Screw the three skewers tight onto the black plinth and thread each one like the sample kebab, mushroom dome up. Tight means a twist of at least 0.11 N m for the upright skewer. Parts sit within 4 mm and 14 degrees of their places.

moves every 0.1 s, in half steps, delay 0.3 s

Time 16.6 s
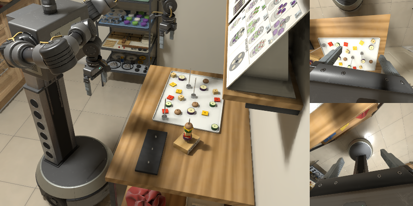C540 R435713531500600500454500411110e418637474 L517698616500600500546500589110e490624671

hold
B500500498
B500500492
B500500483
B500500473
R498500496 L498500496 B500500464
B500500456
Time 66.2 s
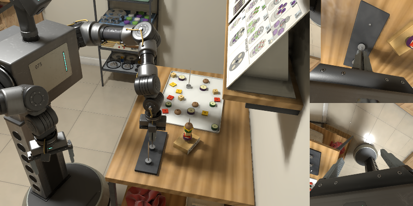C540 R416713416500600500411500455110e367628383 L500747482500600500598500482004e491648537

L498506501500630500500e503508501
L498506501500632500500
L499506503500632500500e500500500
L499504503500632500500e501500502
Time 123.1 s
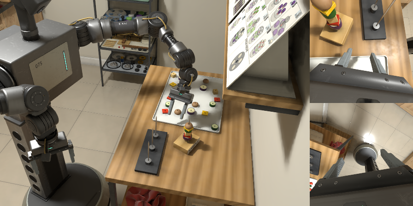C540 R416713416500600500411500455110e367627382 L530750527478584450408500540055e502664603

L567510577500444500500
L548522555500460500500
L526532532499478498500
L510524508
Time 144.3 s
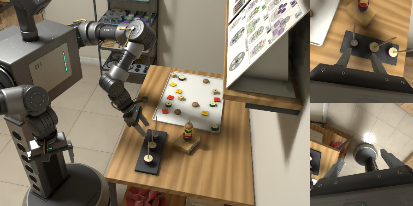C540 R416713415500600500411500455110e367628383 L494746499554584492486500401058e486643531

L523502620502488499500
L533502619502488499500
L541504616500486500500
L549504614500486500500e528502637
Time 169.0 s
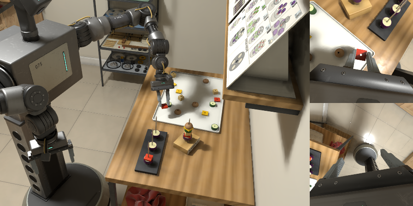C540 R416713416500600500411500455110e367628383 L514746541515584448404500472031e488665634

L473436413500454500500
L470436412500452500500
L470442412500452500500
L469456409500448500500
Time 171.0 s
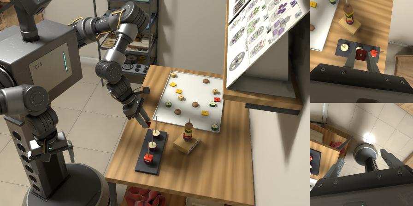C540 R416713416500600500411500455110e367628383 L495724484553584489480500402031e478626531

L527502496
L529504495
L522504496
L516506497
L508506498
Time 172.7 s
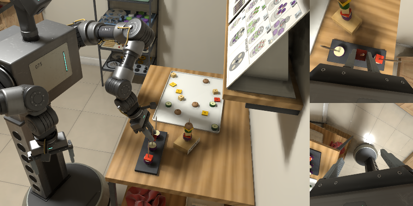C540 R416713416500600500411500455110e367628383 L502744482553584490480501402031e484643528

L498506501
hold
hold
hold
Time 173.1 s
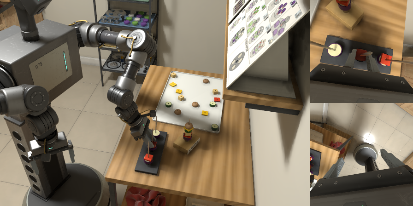C540 R416713416500600500411500455110e367628383 L501753482553584489480500402031e486652527

hold
L500500500500500500515
L500500500500500500513
hold
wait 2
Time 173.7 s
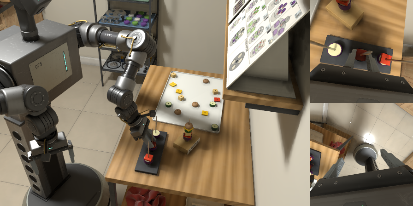C540 R416713416500600500411500455110e367628383 L501753482553584489480500402031e486652527

hold
L492490502
L478470504
L456452514
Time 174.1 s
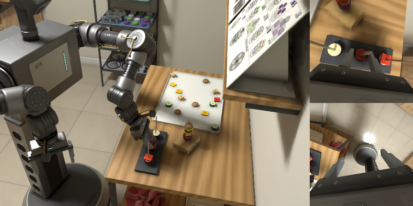C540 R416713416500600500411500455110e367628383 L501753482553584489480500402044e486652527

L434444529
L442456551500498500500
L473472579e503460525
L510490601500496500496e521466550
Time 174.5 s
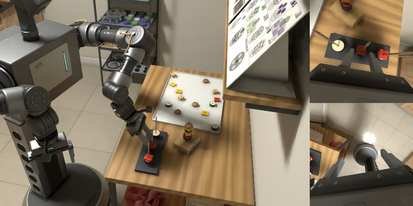C540 R416713416500600500411500455110e367628383 L496747484553584489480500402044e485648527

L533502615e536478572
L542508619e547494591
L545508620501498502500e548502603
L547506615
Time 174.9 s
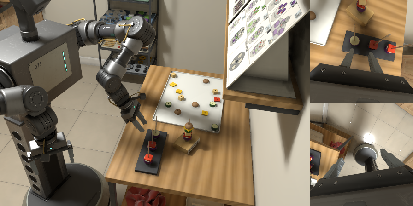C540 R416713415500600500411500455110e367628383 L491742500554584489481500402040e485640531

L556506611502496499500
L571508600500496500500e545528662
L589508587500496500500e535542680
L603506574e522556684
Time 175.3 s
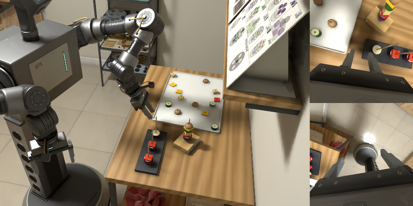C540 R416713416500600500411500455110e367628383 L501743522554584490482500402040e495639551

L608506567500498500500e504558666
L606506563500498500500e492564645
L607506560499498498500e485552615
L609504560501498497500e482540590
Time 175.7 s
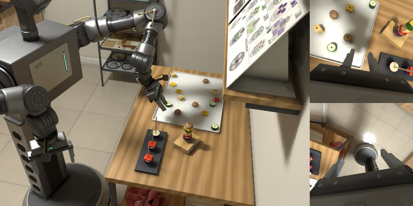C540 R416713416500600500411500455110e367628383 L518745539553584491485500401040e502647584

L609504560499498498500e484524565
L609506560500498500500
L609504560500498500500
L609504560499498498500
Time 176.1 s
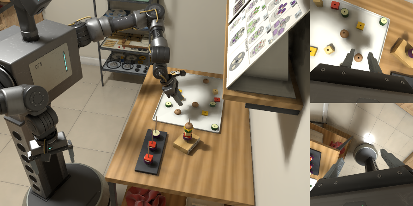C540 R416713416500600500411500455110e367628383 L540746551554584493486501401040e499657608

L608504556499498498500
L608506556499498498500
L609504555499498498500
L607508554499498498500
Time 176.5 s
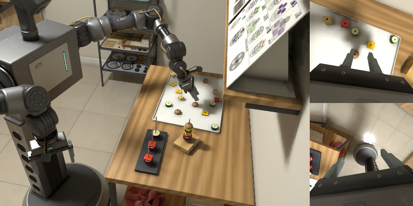C540 R416713416500600500411500455110e367628383 L561748563554584494488500401040e497661616

L603512551500498500500
L580522540500498500500
L550532521
L522530505
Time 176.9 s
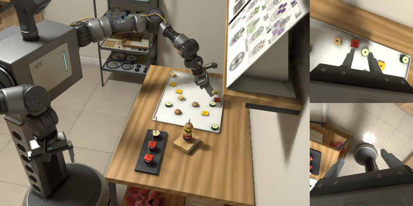C540 R416713416500600500411500455110e367628383 L582749575554584495490500401040e499665613

hold
L500502496
hold
hold
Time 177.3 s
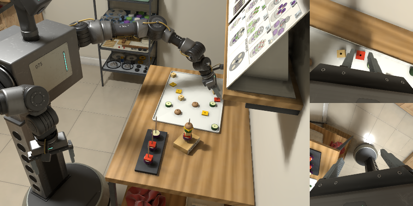C540 R416713416500600500411500455110e367628383 L592755580554584495491500400040e501671606

hold
hold
L499514498
L497526499
L497534499
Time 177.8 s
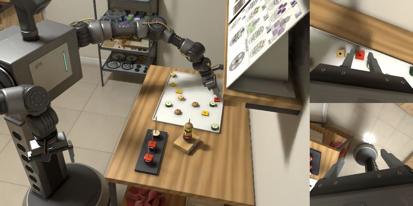C540 R416713416500600500411500455110e367628383 L592755580554584495491500400040e501671605

L501530497
L500528500
L500522500500500500460
hold
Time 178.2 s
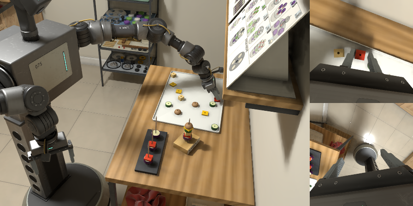C540 R416713416500600500411500455110e367628383 L591760580554584495491500400040e501674604

L500504500
hold
L500496500
L497478499
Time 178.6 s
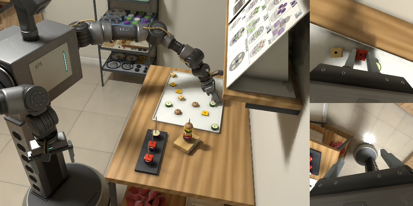C540 R416713416500600500411500455110e367628383 L591763579554584495490500400031e502677603

L493456494499504498500
L473438475499516498500
L449438453500528500500
L428446436501540502500
L417460426499548503500
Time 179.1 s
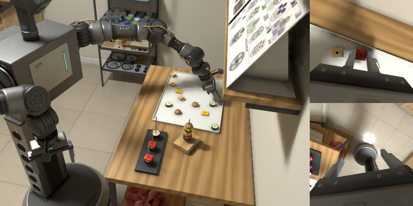C540 R416713416500600500411500455110e367628383 L591760579554584495490500401031e501674605

L412468420499552503500
L409470419498552501500
L409468419500554500500
L407468420500554500500
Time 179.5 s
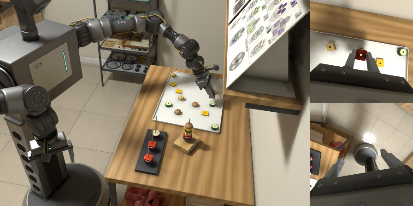C540 R416713416500600500411500455110e367628383 L579749568552584482467501406031e498665615

L407466420501554502500e494478507
L407468420499552503500e496476502
L407468420499552503500e499474494
L406470420498552501500
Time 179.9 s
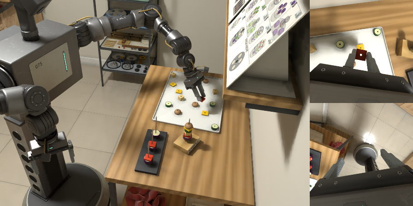C540 R416713416500600500411500455110e367628383 L561743553543584466436501423031e495662621

L406468420500552500500
L407468424500552500500
L405466423501552502500
L406468425501552502500e511472462
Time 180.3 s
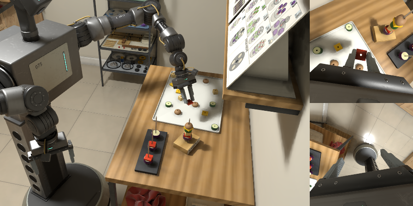C540 R416713416500600500411500455110e367628383 L543736537528584453414500450031e494657621

L408468426501552502500e513470452
L410470429498550501500e511470453
L421474440498542501500e510478456
L435478451500536500500
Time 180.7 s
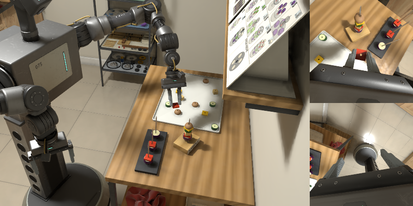C540 R416713416500600500411500455110e367628383 L525730523510584447402501482031e496653615

L455482466501526502500
L470490479501516502500
L486498489498508501500
L494504496
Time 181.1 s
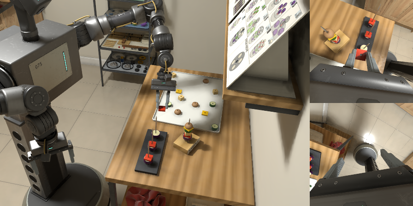C540 R416713416500600500411500455110e367628383 L509725510494584446401501512031e498648606

L500506500
hold
L500502500
hold
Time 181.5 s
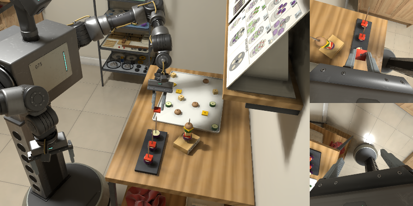C540 R416713416500600500411500455110e367628383 L505724507489584446402500520031e499647604

hold
hold
L498500492
L496500482
L494502474
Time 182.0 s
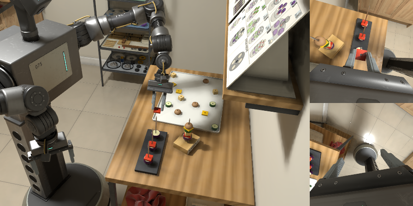C540 R416713416500600500411500455110e367628383 L505724507489584446402500520031e499647604

L496504473
L497504479
L498506486
L498506492
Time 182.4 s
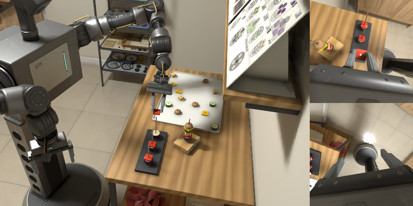C540 R416713416500600500411500455110e367628383 L504725504489584446402500520031e500647601

L498508496
L499512498
L500518500
L500532500
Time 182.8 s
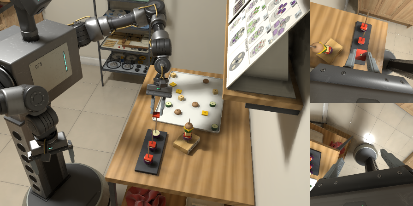C540 R416713416500600500411500455110e367628383 L504726501489584446402500520031e500648598

L501548502
L498568501
L500582500
L500586500e509546481
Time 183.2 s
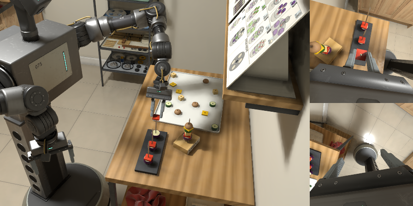C540 R416713416500600500411500455110e367628383 L504731501489584446402500520031e501650597

L501580502e507544486
L500560500
L500540500
L498518501
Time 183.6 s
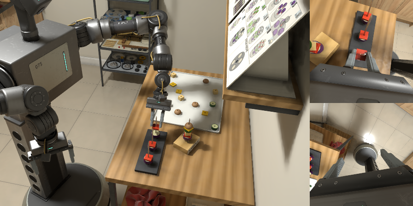C540 R416713416500600500411500455110e367628383 L504746501489584446402500520031e503659594

hold
hold
hold
L500500500503500501514
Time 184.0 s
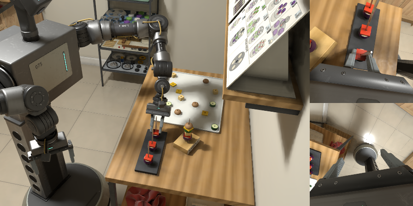C540 R416713416500600500411500455110e367628383 L504753501489584446402500520031e504665593

L500500500500500500513
L500500500500500500500
hold
L501496502
L504480514
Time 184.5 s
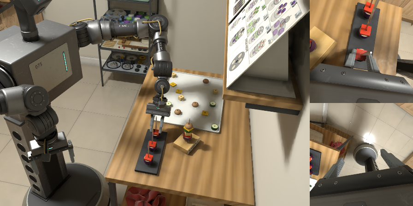C540 R416713416500600500411500455110e367628383 L504753501489584447402500520038e504665593

L507462530
L515450557500496500500
L524452579500490500500
L537470599500478500500
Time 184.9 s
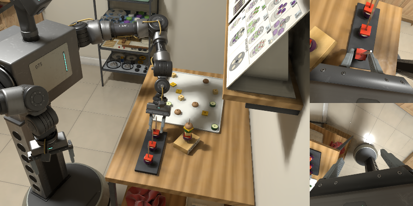C540 R416713416500600500411500455110e367628383 L504752502489584447402500520044e503664594

L547494606500468500494e467498595
L553510610501462502500
L555512609500462500500
L556510611500462500500
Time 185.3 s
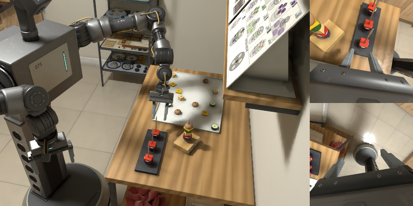C540 R416713416500600500411500455110e367628383 L509744516493584446401501513044e499659609

L556510611500462500500
L555510609500460500500
L556510611500460500500
L556510611502462499500
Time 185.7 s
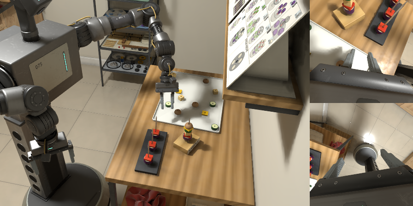C540 R416713416500600500411500455110e367628383 L520745537507584446401500487038e492662628

L553512610502462499500
L551516604500464500500
L546522595500466500500
L532530564500478500500
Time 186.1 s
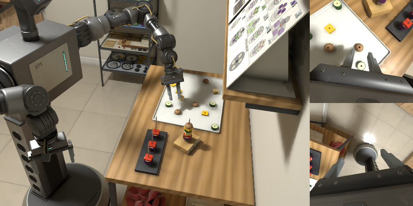C540 R416713416500600500411500455110e367628383 L531747559521584449408500462038e482666641

L518534534502488499500
L505524511
hold
hold
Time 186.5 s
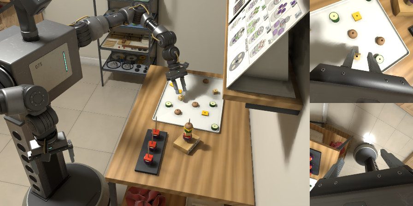C540 R416713416500600500411500455110e367628383 L539752577531584455418500443038e476669648

hold
L500500500
L500512500
L500530500
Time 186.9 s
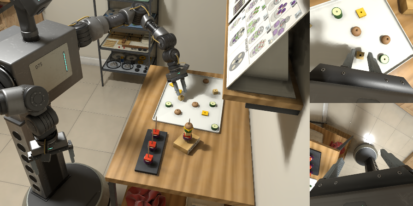C540 R416713416500600500411500455110e367628383 L540755579532584456419500441038e476670648

L501540502
L501538502
L499526503
L498512501
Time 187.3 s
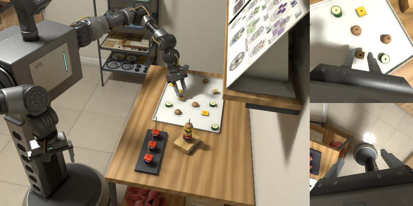C540 R416713416500600500411500455110e367628383 L540757579532584456419500441038e477670647

hold
hold
L500500500500500500462
L500500500
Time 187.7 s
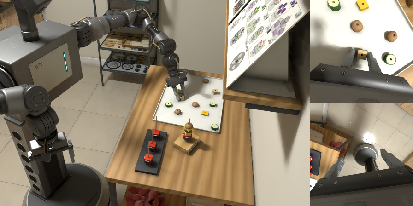C540 R416713416500600500411500455110e367628383 L540763579532584456419500441038e478672646

hold
hold
hold
hold
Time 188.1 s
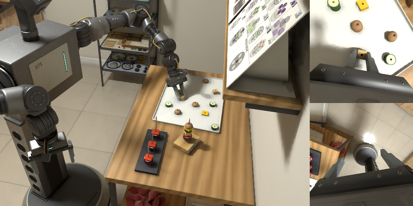C540 R416713416500600500411500455110e367628383 L540763579532584456419500441024e478672646

L499486498
L498462496500498500500
L492440477500496500500
L478432448500492500500
L467436420500488500500e519472478
L461444401500486500500
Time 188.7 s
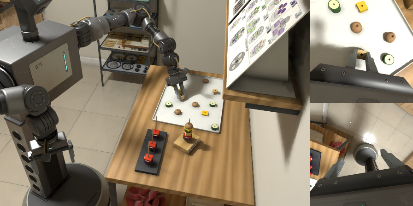C540 R416713416500600500411500455110e367628383 L540760579532584456419500441024e477671647

L459452393500484500500
L457456392501484502500
L457456394500484500500
L456456395500484500500e558452402
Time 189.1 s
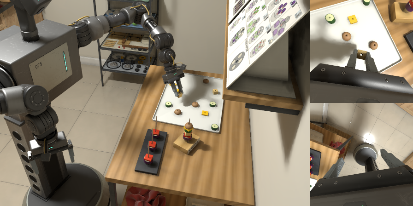C540 R416713416500600500411500455110e367628383 L535747565536584458424500435024e480667644

L455456393500484500500
L457454392500484500500
L457454392500484500500
L457454392500484500500
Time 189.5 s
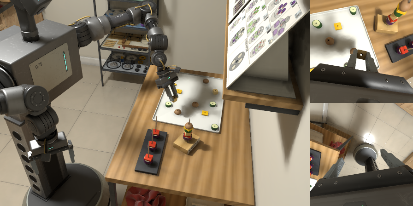C540 R416713416500600500411500455110e367628383 L526739545540584463431500427024e491660629

L456458395501484502500e518432344
L456458395501484502500e503432340
L455466393500482500500e489442340
L453478389500482500500e480462339
